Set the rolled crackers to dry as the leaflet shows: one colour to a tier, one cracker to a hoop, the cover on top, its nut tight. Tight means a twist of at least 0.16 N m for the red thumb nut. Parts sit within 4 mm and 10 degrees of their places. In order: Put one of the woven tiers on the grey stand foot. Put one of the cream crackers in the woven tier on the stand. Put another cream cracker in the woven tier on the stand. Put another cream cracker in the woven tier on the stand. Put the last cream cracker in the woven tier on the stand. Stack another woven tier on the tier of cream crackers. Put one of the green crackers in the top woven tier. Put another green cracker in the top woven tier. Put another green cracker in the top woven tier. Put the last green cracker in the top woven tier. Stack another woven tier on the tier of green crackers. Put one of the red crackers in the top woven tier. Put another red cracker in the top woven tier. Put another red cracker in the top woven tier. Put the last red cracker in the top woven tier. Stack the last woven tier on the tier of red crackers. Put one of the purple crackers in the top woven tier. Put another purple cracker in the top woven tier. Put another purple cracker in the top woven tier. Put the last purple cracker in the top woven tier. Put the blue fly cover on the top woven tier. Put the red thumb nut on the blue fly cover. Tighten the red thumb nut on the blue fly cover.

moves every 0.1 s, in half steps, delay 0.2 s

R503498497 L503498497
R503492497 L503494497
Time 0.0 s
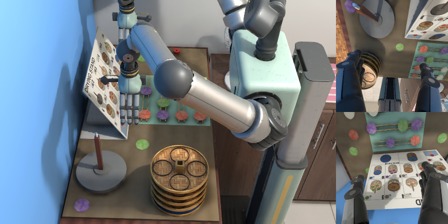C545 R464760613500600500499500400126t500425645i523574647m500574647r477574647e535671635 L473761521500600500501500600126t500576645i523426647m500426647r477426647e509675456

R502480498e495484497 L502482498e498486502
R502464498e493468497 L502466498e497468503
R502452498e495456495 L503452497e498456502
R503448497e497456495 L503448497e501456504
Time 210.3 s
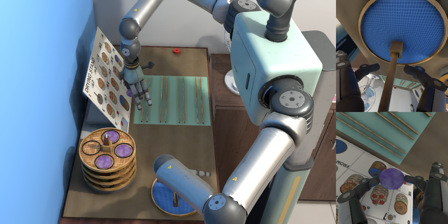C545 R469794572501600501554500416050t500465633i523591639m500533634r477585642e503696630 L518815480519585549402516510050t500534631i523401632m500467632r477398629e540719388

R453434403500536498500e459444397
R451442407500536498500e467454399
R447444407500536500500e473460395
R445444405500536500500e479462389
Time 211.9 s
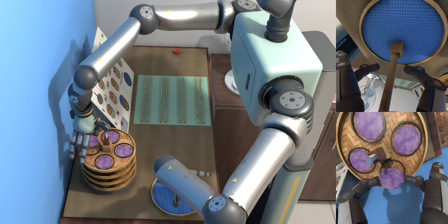C545 R438789500504600499458501409050t500465633i523591639m500533634r477583643e485694553 L518815479519585549402516510050t500534631i523401632m500467632r477398629e540719388

R504498504500500502500
hold
hold
hold
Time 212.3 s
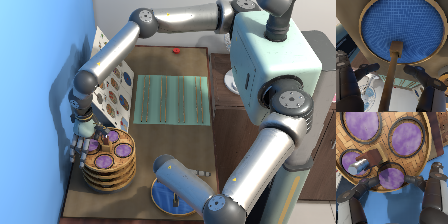C545 R438792499504600499457501410050t500465633i523591639m500533634r477583643e485697552 L518815479519585549402516510050t500534631i523401632m500467632r477398629e540719388

hold
Rt500504499m500496500r500499500
hold
R504498504
hold
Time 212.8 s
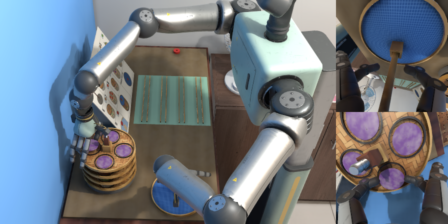C545 R438792499504600499457500410051t500465633i523591639m500533634r477582643e485697552 L518815479519585549402516510050t500534631i523401632m500467632r477398629e540719388

hold
R502502502
R502504500
R502504500
Rt500502499m500496499
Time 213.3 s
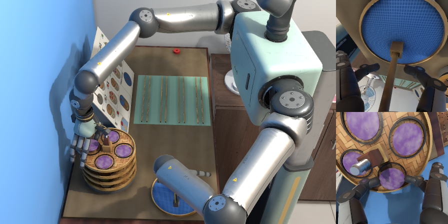C545 R438792500504600499457500410050t500465632i523591639m500534634r477582643e485697552 L518815479519585549402516510050t500534631i523401632m500467632r477398629e540719388

Rt500501500m500499500
Rt500500501m500500501
Rt500499501m500501501
R502496504t500500501
R502494502t500500501m500500501
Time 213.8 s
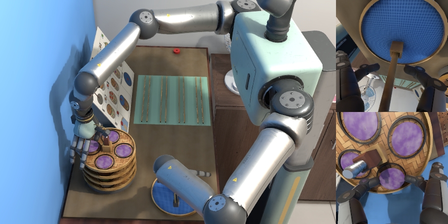C545 R438793499504600499457500410052t500465633i523591639m500534635r477582643e485697552 L518815479519585549402516510050t500534631i523401632m500467632r477398629e540719388

R502492502t500498504m500502504
R504484502t500498503
R504476504t500498503i500503498r500505498
R502470504t500498501i500506495m500501500r500512493
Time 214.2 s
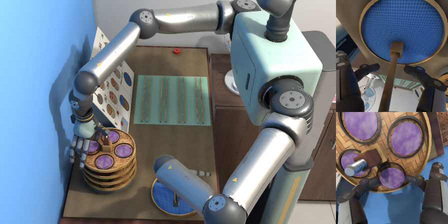C545 R438792499504600499457500410054t500463635i523591639m500536637r477582643e485697552 L518815479519585549402516510050t500534631i523401632m500467632r477398629e540719388

R502468504i500505496r500515490
R502478504i500504497r500512491
R504492504i500505496r500509494
Rt500500499i500504497
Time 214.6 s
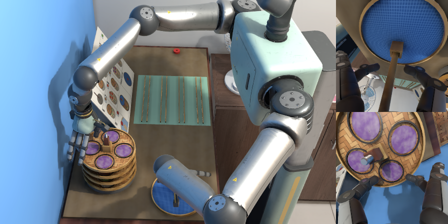C545 R437786499504600499457500410059t500461638i523593637m500537639r477592637e485694552 L518815479519585549402516510050t500534631i523401632m500467632r477398629e540719388

Ri500504497r500504497
R504498506t500501497i500506494m500499497 L502502502t500499498m500501498
R509492524t500505493m500495493e497490520 L500516500t500498499m500504499r500501501
R515486546e491482550 L500532498t500499499m500501499r500499500
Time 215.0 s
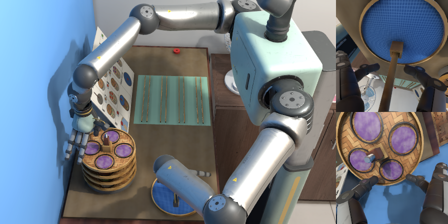C545 R437786499504600499457500410059t500461637i523597634m500538639r477601630e485693552 L518815479519585549402516510050t500534631i523401632m500467632r477398629e540719388

R524484571m500496495e490476578 L502536500t500500501m500501500
R530486589 L502532502t500498499i500499499m500504498r500503503
R535486605500498500500t500501498 L502524502i500497497m500504499r500501500
R535486611500494498500t500500503i500504496m500498499r500499500 L502514502t500495500m500505500
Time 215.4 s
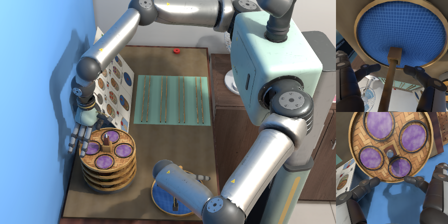C545 R440784507504600499457500410049t500466631i523598633m500532632r477602629e484689564 L518820479519585549402516510047t500533629i523401632m500469631r477397629e540722389

R537486615500488498500t500501503i500502499m500494498r500496504 L502510500t500493500m500504501
R539488615500482500500t500500501i500505496m500500499r500501499 Lt500492500m500506500
R541492617502480500500t500501499i500504496m500502501e531484605 L500502500t500491500m500508500
R543496613502480500500t500500498i500503497r500502498e537486597 Lt500490500m500505500
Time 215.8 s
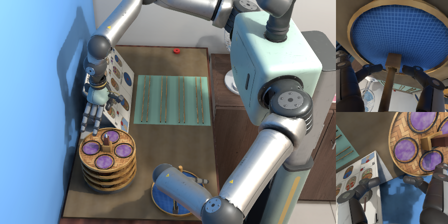C545 R447781530504600499461500408046t500466631i523598633m500530630r477601630e485685589 L518824479519585549402516510038t500529629i523401633m500474631r477401633e539724390

R541500613500480500500e540496591 Lm500505500
R543506613500480500500t500500499e546506591 L504500500t500503499m500503499
R545514609502480500500e550510587 Lt500503497i500500499m500507496r500499499
R549520609502480500500e556516585 Li500503502r500502502
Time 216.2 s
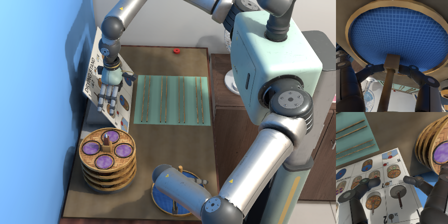C545 R456780556503600499476500403047t500467630i523602630m500531631r477603629e494683613 L517825479519585549402516510026t500521630i523401633m500478632r477402633e539724390

R549528603500480500500e558522576 L502494500t500498499i500504503m500507498r500504503
R549538603500480500500 L500488500i500502502m500505499r500503503
R551544603502480500500 L500480500t500496499i500501500r500503502
R551546599502480500500 L500476500r500503502
